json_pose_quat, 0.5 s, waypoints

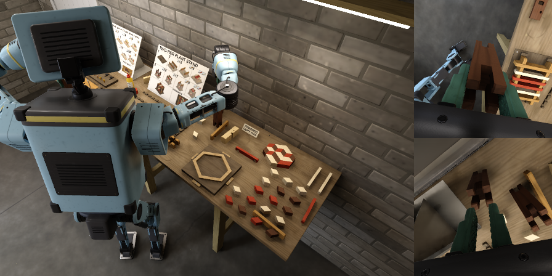R 509 -522 199, 0 0 -100, -87 -49 0, 17. L 382 251 304, 0 0 -100, 76 -65 0, 36. Base. Camera -680 -474 1076, 67 1 -74, 2 -100 0
{"right": {"position": [0.509, -0.522, 0.199], "rotation": [0.001, -0.864, 0.503, 0.003], "gripper": 0.017}, "left": {"position": [0.382, 0.251, 0.304], "rotation": [0.001, 0.907, 0.421, -0.001], "gripper": 0.036}, "base": [0.000, 0.000, 0.000]}

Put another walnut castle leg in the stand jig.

{"right": {"position": [0.510, -0.522, 0.200], "rotation": [0.001, -0.864, 0.503, 0.002], "gripper": 0.052}, "left": {"position": [0.383, 0.251, 0.303], "gripper": 0.026}}
